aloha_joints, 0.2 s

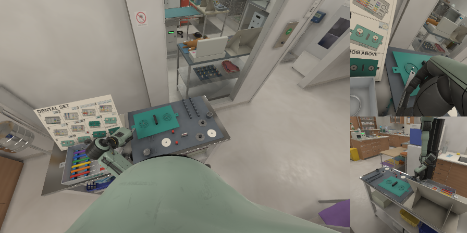R joints -49 5 116 -38 -103 65, 467 262 961, 8 7 -99, 87 -49 3, 20, tips 20 29 148, 21 82 150, 8 54 76, -14 52 67. Torso joints 730. Base. Camera 102 -8 1699, 57 -6 -82, -11 -99 0
[-0.851, 0.082, 2.024, -0.658, -1.789, 1.140, 0.17, 0.020, 0.029, 0.148, 0.021, 0.082, 0.150, 0.008, 0.054, 0.076, -0.014, 0.052, 0.067, 0.730, 0.000, 0.000, 0.000]

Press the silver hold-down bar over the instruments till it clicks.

[-0.929, 0.115, 1.985, -0.616, -1.746, 1.094, 0.04, 0.022, 0.054, 0.141, 0.024, 0.058, 0.143, 0.008, 0.054, 0.076, -0.014, 0.052, 0.068, 0.730, 0.000, 0.000, 0.000]
